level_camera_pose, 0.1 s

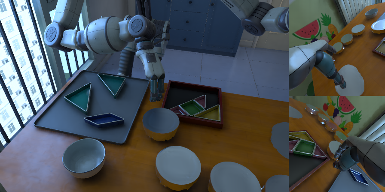R 50 500 651, 4 99 -12, 20 -12 -97, 14, tips 21 40 153, 30 75 155, 6 75 155. L 524 366 506, 0 100 0, 53 0 85, 119, tips 21 13 152, 30 -130 154, 6 -130 154. Camera 596, 1 62 79, 100 -2 0
R513625413504599488520488403014t500500500i500500500m500500500 L631592376500600500553500585119t500500500i500500500m500500500

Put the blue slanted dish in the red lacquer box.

R506625411501599488506487401014t500499500
